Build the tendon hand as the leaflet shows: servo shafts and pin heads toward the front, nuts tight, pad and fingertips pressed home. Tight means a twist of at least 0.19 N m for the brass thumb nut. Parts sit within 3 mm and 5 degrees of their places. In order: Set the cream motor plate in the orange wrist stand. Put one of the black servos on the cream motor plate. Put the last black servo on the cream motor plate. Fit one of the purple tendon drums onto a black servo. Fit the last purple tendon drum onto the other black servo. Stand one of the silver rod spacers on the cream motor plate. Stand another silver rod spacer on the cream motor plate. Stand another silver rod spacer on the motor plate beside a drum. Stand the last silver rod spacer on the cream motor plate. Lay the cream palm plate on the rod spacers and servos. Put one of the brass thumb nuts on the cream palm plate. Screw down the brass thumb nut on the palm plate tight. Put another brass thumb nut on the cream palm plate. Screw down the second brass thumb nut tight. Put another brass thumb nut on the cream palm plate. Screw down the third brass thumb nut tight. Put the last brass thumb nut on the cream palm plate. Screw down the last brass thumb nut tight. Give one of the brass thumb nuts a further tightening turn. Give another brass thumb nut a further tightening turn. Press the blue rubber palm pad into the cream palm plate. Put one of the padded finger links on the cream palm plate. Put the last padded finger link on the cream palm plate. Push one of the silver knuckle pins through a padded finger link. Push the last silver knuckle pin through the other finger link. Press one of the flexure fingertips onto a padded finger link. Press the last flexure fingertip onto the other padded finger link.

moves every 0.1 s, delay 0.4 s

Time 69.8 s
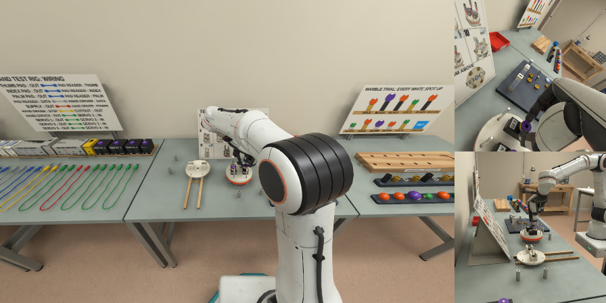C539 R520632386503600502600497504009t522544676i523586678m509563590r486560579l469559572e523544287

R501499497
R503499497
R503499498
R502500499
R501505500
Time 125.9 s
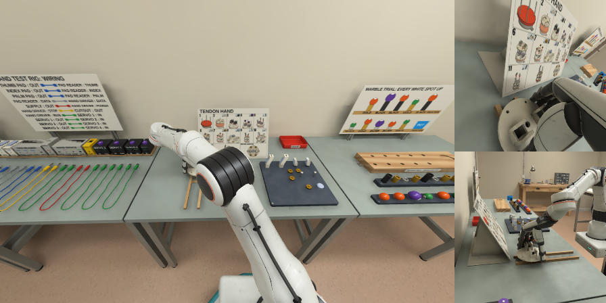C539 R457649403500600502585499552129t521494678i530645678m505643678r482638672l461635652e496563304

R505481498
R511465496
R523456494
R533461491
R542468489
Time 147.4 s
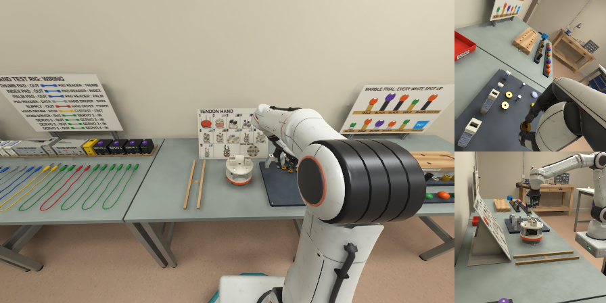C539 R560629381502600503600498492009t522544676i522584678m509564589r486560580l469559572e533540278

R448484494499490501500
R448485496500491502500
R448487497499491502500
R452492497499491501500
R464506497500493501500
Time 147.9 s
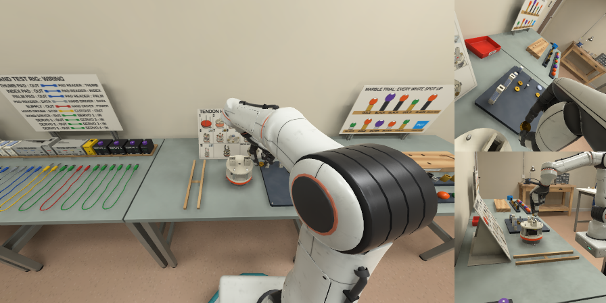C539 R534622378502600502600498508009t522544676i522584678m509564589r486560580l469559572e530539274

R478519496500495502500
R492516497499497502500
hold
R501500499
hold
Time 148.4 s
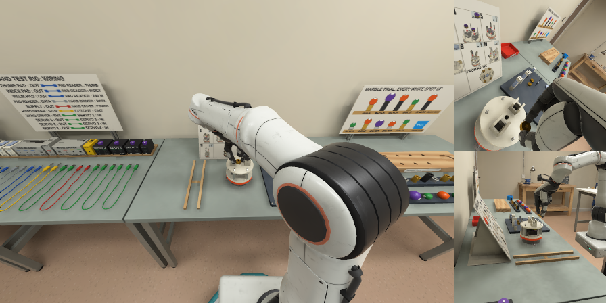C539 R507619377501600502597498525009t522544676i522584678m509564589r486560580l469559572e525539275

hold
hold
R501504499501500501500
R501509500
R502508500
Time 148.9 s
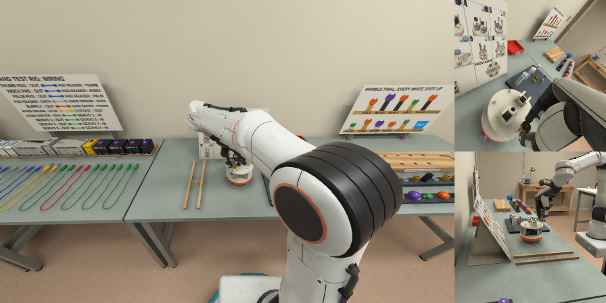C539 R506622376500600501596500527009t522544676i522584678m509564589r486560580l469559572e525539275

R502503501
R501500500
R499500500
R499500498
R499500497
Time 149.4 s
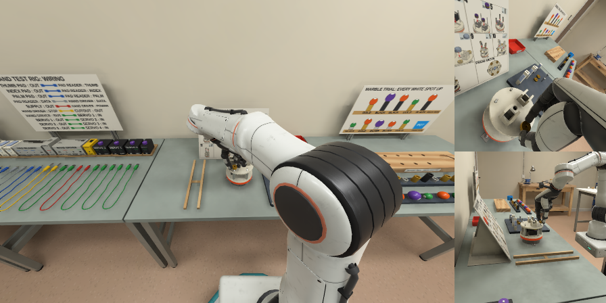C539 R506625377499600502596500527009t522544676i522584678m509564589r486560580l469559572e525539275

R500500497
R501500498
R502500499
R503501500
R502504500
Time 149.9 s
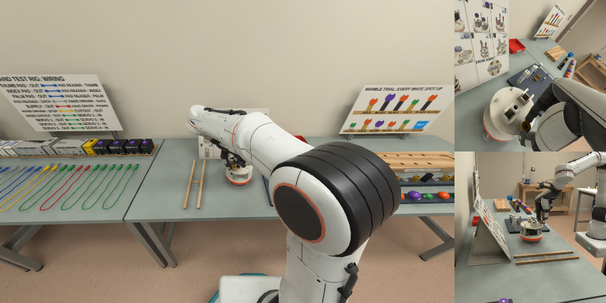C539 R506625376499600502596500527009t522545676i522585678m509564589r486560580l469559572e525539275

R500506501
hold
hold
hold
R501501500t501510498i502490497r500501499
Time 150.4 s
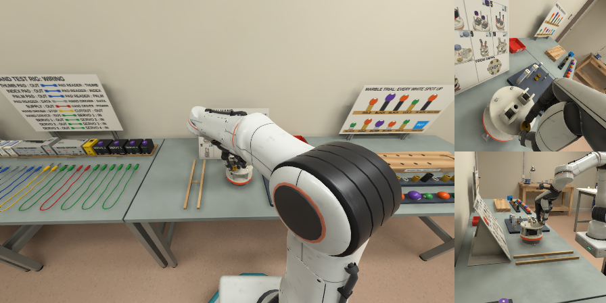C539 R506627376499600502596500526009t522545676i522585678m509564589r486560580l469559572e525539275

Rt500503499i500496499r500501500
Rt500499500i500501500r500499500
Rt500499500r500499500
Rt500499500i500502500
Rt500498500i499502500
Rt500497500i499503500
hold
Rt500499500i500504500m500501504r500498503l500499502
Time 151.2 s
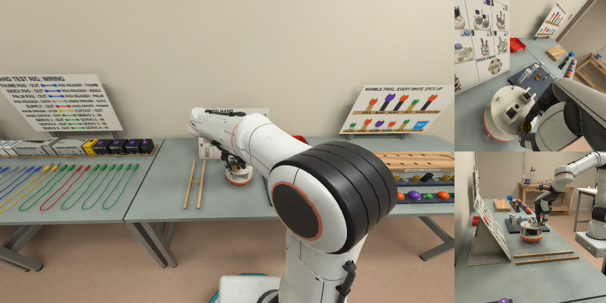C539 R506628377499600502596500527011t522543676i522586678m509564589r486559580l469559572e524540276

Rt500501500m500498509r500498508l501497508
Rm500495509l500498506
Rm499498508
Rm499502505r500500503l501498504
Rm499502505r500500503
Rl501499504
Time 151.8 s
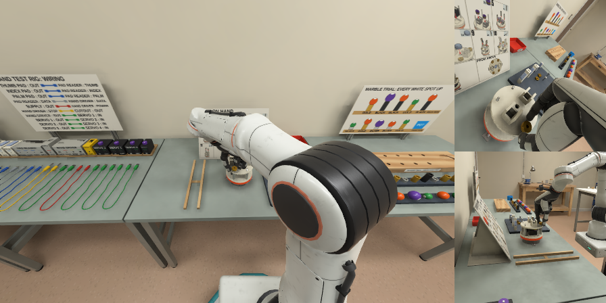C539 R506628377499600502596500527017t521540676i522592678m509564594r486558583l469557575e524540276

R500499500t500502500i500497500m500499503r499500504l500501503
R498499504500500499500t500504500i500495500
R495499507t500504500
R493499503t500501500i500497499r500500501
R493499495t500507498i501492497m500500498r500500498l501500498
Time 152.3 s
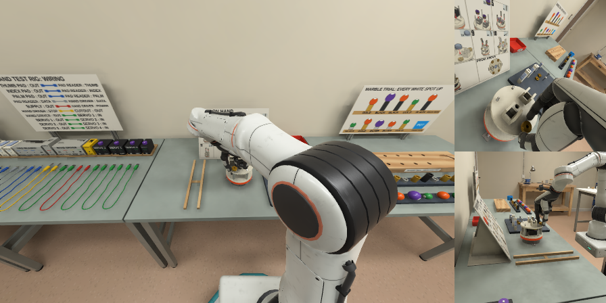C539 R506628377499600502596500527015t522541676i522592678m509562604r486557590l470555583e524540276

R498499489t501513497i502485496m500500495r500500496l501500496
R503499486500500500500t501517495i502479494r500500496
R500499484t501513496i503477493m500500495r500500496l501501496
R498500484t498508497i502481494m500500496r500501496l501501496
R505500492t497505498i502482495m500500496r500501496
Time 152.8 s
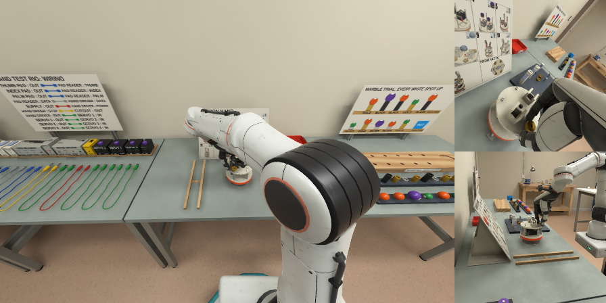C539 R503627378500600502596499527009t522545676i522590678m509562605r486557593l470556584e523540278

R513500503t499501500i502484496m500500496r500501496l500501497
R509500511i502489497m500500496r500501496l500501497
R502500514t504505499i501496498m500500496r500501496l500501497
R501501516t507505499i500499499m500500496r500501497l500501497
R503502516t509504500i499500500m500501497r499501497
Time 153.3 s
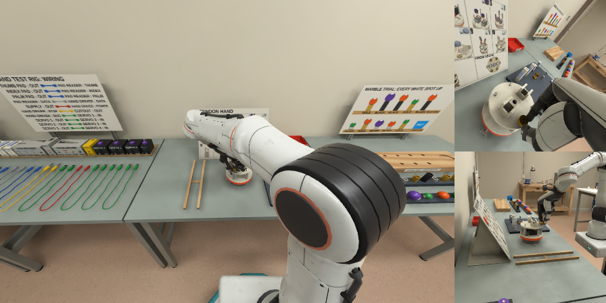C539 R505627373501600503596499527000t522555673i522587678m509562597r486558586l470557578e525539274

R497502506t510508499i500499500m500502498r499502498l500501499
R489502494t502513497i501495499
R492500488t497501500i499504501m500499511r500498510l501497508
R500500486i499502501l501497508
R500500483t496494502
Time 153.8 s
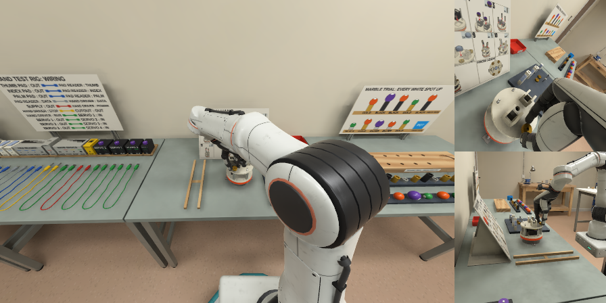C539 R507627380500600502596499527009t523543677i523583677m509563590r486559580l469559573e523540278

R498499486t499497501i500496499m499500503r500500503l500500502
R506499496t500499500i500493498m499500503r500500503l500500502
R515501506i501492498m500500503r500500503l500500502
R511500512i501493499m500500503r500500503l501500502
R503499513i500499500m500500502l501500502
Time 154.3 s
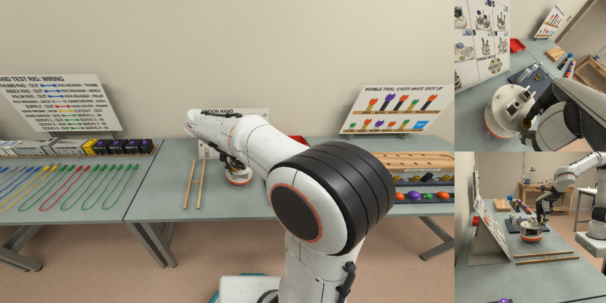C539 R504627375501600503596499527010t521547676i521593680m509562601r486557590l469556581e524539275

R502499513i500501500
R503499512t505507499
R495500503i500502500
R486500493t504511498l500499500
R490499487t502508498
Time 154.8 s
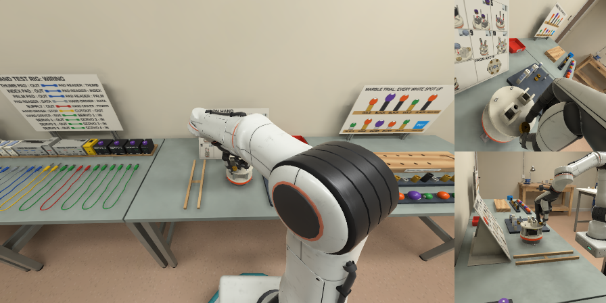C539 R507627377500600502596500527011t518541677i522585678m509561605r486557594l470556584e524540276

R499499486t500501500
R501500484t499498500i500495499
R499499486t498497501i499493499
R507498497i500491499
R515499508i500490498
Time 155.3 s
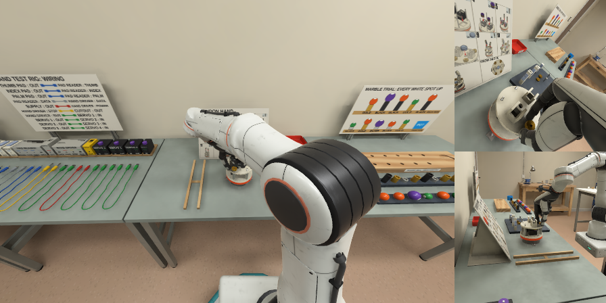C539 R503627377501600503596499527007t523549676i522592679m509562605r486557594l469555584e523540276

R510500512i501492498
R501500512i500499499
R501500514t504505499i500503500
R504499513
R496500503t504508498i499503501
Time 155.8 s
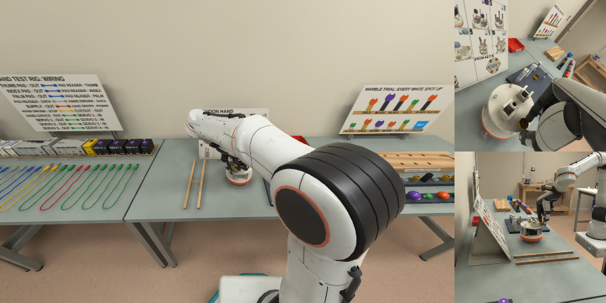C539 R507627375500600502596499527008t520544677i522586678m509562605r486557594l469555584e525539274

R487500491t502509498
R491499486t501507499
R500498485t499500500
R501499484t498497501
R499499486i501494499
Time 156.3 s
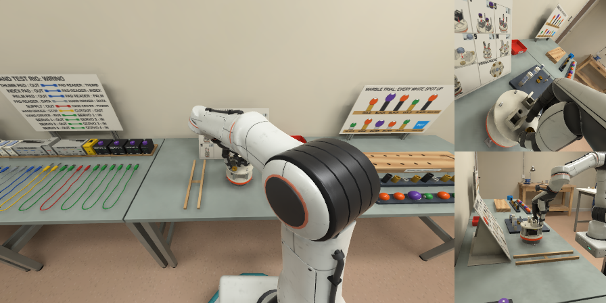C539 R505628380500600502596499527007t522546676i522587678m509562605r486557594l469555584e523541278

R507499495i501492498
R516499504i501491498
R511499511i501493498
R501499512i499500500
R499500509t503504499i499503501
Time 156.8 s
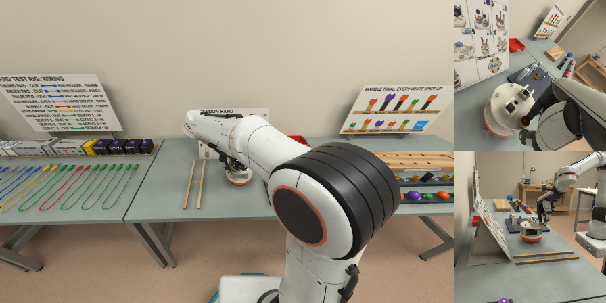C539 R504627373501600503596499527009t521546677i521592679m509562605r486557594l469555584e525539274

R501499504t505506499
Rt506507498i500502500
Rt505509498
Rt505510498
Rt504511498
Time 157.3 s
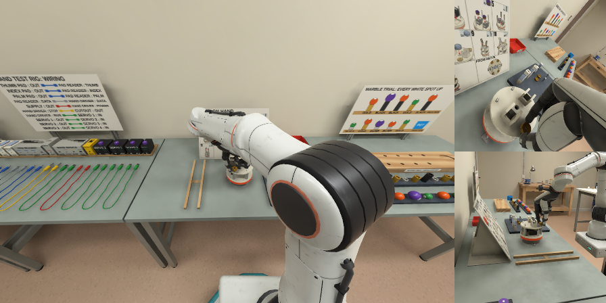C539 R507627378500600502596499527011t518541678i522585678m509562605r486557594l469555584e524540276

Rt503512497
R504499503t502512497
R506499508t502513497
R503499507t501514497
R492499497t500515497
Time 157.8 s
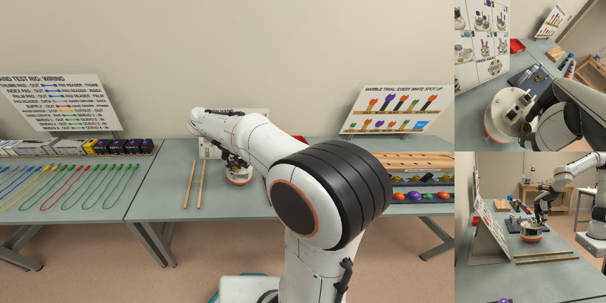C539 R507627378500600502596499527012t522541677i522586678m509562605r486557594l469555584e524540276

R488499488t498514497
R495499485
R501500485t496503499
R500501485t496501499i500494499
R502501488t495501499i500492499
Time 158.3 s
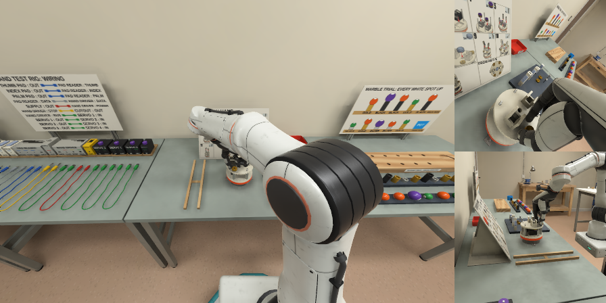C539 R505627379500600502596499527004t525548676i522587678m509562605r486557594l469555584e523540278

R511500499t497498500i500491499
R515499508t499494501i500491498
R508498512t501494502i500496499
R502499514t504499501i500501500
R502500515i500503500
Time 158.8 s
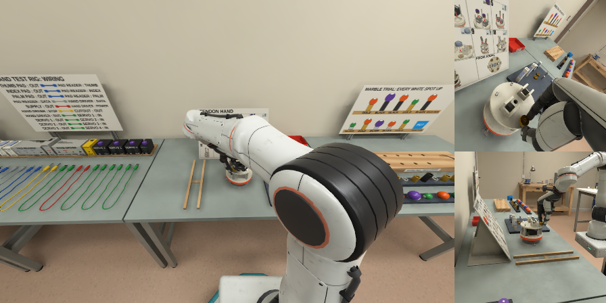C539 R504627373500600503596499527002t521554675i521592679m509562605r486557594l469555584e525539274

R499500510t508506499
R489499498t506510498
R485499489t504510498
R493499486t500504499
R500501485t498499500
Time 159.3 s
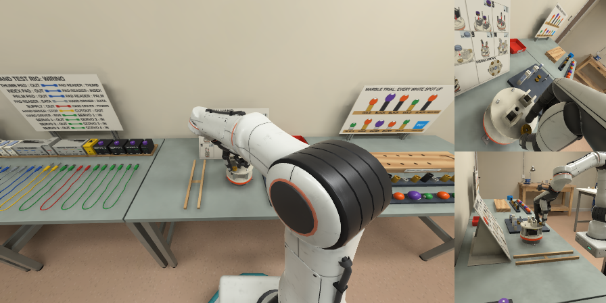C539 R507627380500600502596499527014t520538678i522585678m509562605r486557594l469555584e524540278

R499501485
R502501490i500491499
R512501499t499499500i500489498
R516501508i500490498
R508500512
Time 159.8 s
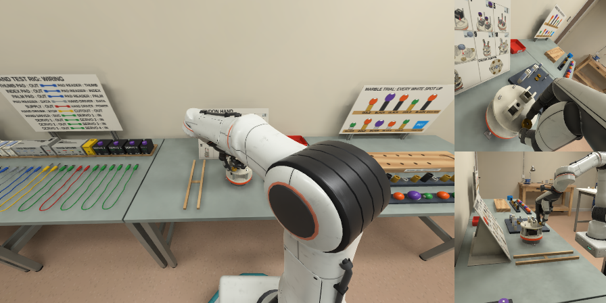C539 R503627375501600503596499527009t523547676i522594679m509562605r486557594l469555584e524539274

R501499513i500502500
R504500514t504505500i499504501
R502499509t505508499
R492499498t505511499
R487498489t503513498i500501500
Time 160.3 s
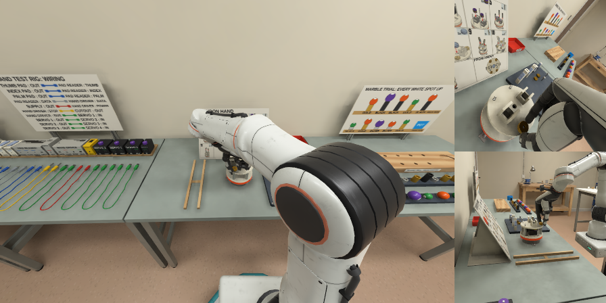C539 R507628376500600502596500527010t518541677i522583677m509562605r486557594l469555584e525539275

R494498487t501509498
R500498486t499500499
R499499486t498497500i500495499
R501500490t498496500i500494498
R511501500t499498501i501492498
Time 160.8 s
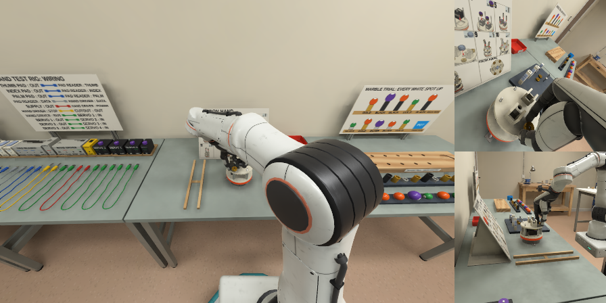C539 R504627378501600502596499527007t523548677i522589679m509562605r486557594l469555584e523540277

R514500508
R505499511
R499499512i499501500
R502500514t504505499i499502501
R501499510
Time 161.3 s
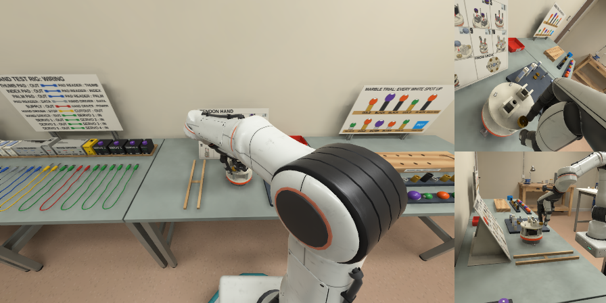C539 R507628374500600502596499527008t521545677i522586678m509562605r486557594l469555584e525539274

R491499499t505509498
R486499490t503509498i500501500
R493499488t501504499
R500500487t499499500i500497499
R500500485i500493498
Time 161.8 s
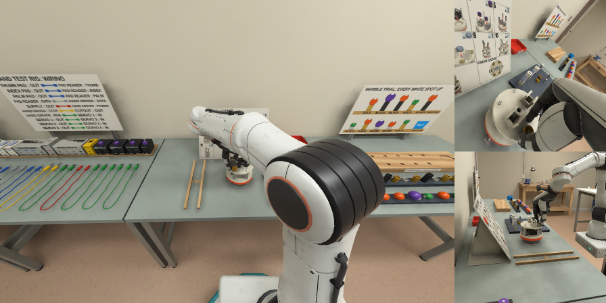C539 R506627380500600502596499527011t521542678i522587678m509562605r486557594l469555584e523540278

R503500489t498498501i500491498
R512500500i501489497
R515500508i501490497
R507499512
R500500511t502503499i500501501
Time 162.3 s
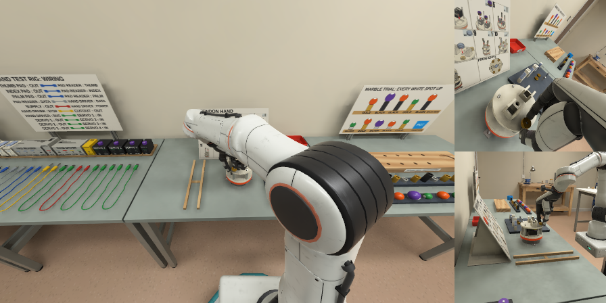C539 R503627374501600503596499527009t522547676i521594679m509562605r486557594l469555584e524539274

R500500507t504506499i499504502
Rt505507498
Rt504509498
Rt504510498
Rt503511498
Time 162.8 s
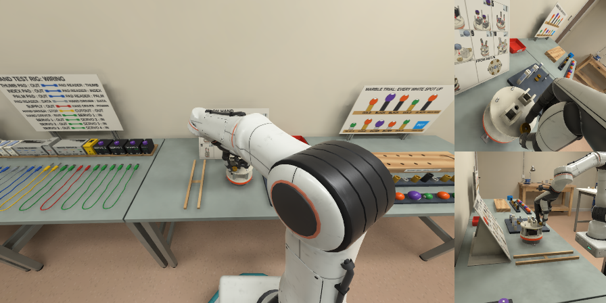C539 R507628378500600502596499527011t518540678i522584677m509562605r486557594l469555584e524540277

Rt503511497
R503499501t502512497
R505499505t501512497
R507499508t501513497
R498499502t500514497
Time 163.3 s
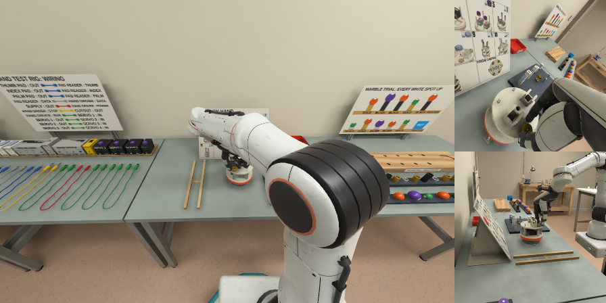C539 R507628378500600502596499527012t522541678i522587678m509562605r486557594l469555584e524540277

R487499492
R489499486t497509497
R499499484t495503499
R501499483t496500500
R500500483t494499500i500494498
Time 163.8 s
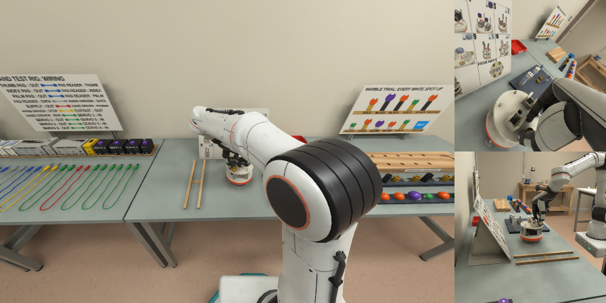C539 R506628380500600502596499527006t526547676i522587678m509562605r486557594l469555584e523540278

R506500493t497499500i501491498
R515500504t500494501i501491497
R511499511t501494502i501493498
R502498513t502497501i500499500
R501500514t505501500i500502501
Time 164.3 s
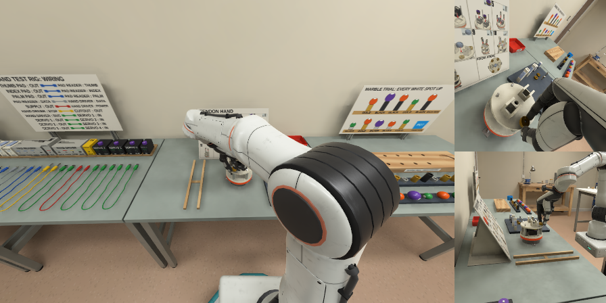C539 R504627373500600503596499527002t520553675i521592679m509562605r486557594l469555584e525539274

R504501514t506504500i499503501
R496501504t506507499
R485500492t504510498
R489499486t502508498i500501500
R500499486t499501500
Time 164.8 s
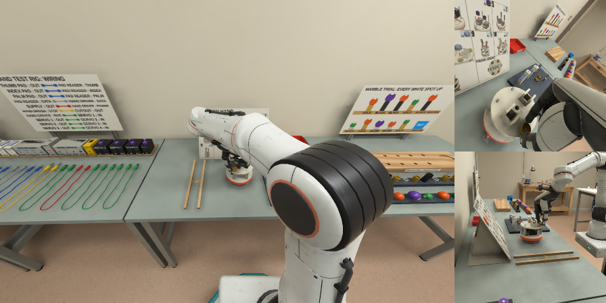C539 R507627378500600502596499527012t517540677i522585678m509562605r486557594l469555584e524540277

R501500484t498498501i501494499
R498500485i501493499
R505500495i501491498
R514500505i500489498
R511499512i500492498
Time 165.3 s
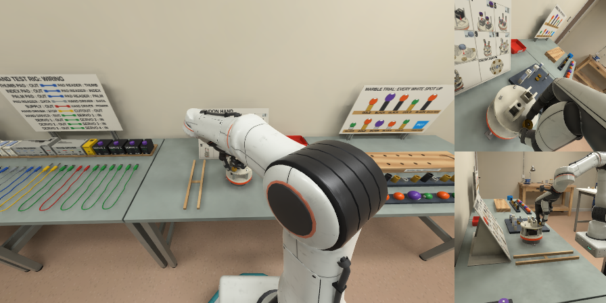C539 R504627375501600503596499527008t523548676i522593679m509562605r486557594l469555584e524539275

R502499514
R501500514t502503499i500502500
R504499513t503505498i499503500
R497500503t502507498
R486499493t502509498
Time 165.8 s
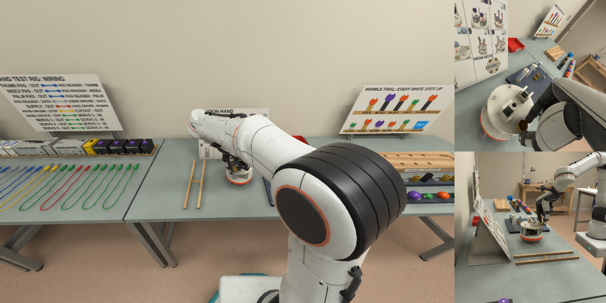C539 R507628376500600502596499527008t520543678i522584678m509562605r486557594l469555584e525539275

R489499487t501508499
R500500487t500501500
R502501485t499498500
R498500485t499497501i501493499
R505499493i501492499
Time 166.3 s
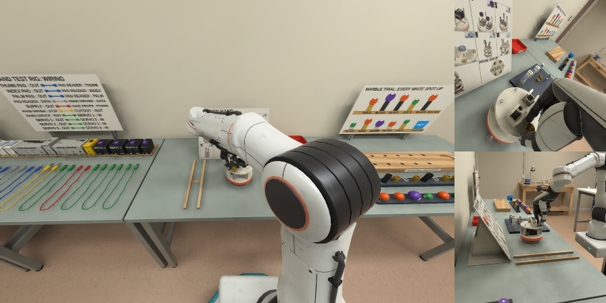C539 R503628378501600502596499527008t522547676i521590679m509562605r486557594l469555584e523540277

R515499504i502490498
R512499511i501492498
R503499514i500498500
R501500514i499502501
R504499512t504506499i499503501
